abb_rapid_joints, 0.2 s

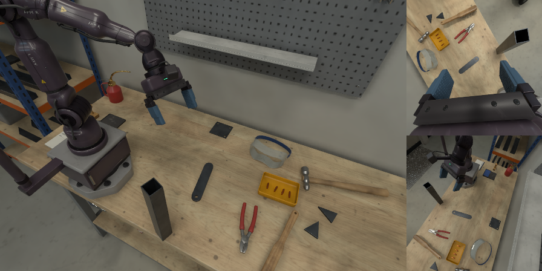R joints -25 -11 1 123 -33 49 -115, 327 76 381, 53 -20 -83, -36 -93 -1, 94. Camera 601 -311 753, -32 64 -70, 89 45 1
MoveAbsJ [-24.7,-11.4,1.0,122.6,-32.6,48.5,-115.2], vmax, fine, tool0;
g_MoveTo 94.0;

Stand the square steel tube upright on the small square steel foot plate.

MoveAbsJ [-19.2,-13.7,-0.8,131.1,-45.4,36.6,-109.0], vmax, fine, tool0;
